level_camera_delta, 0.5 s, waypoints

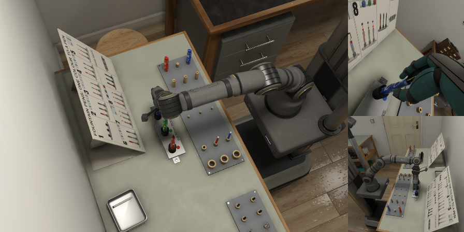R -20 1185 607, 0 100 0, -26 0 97, 21, tips 13 22 104, 18 56 106, 3 56 105. Base. Camera 2148, 3 90 43, 100 -3 0

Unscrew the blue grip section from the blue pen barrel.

R500500500500500500487t500506500i500490499m501493500 B500500500
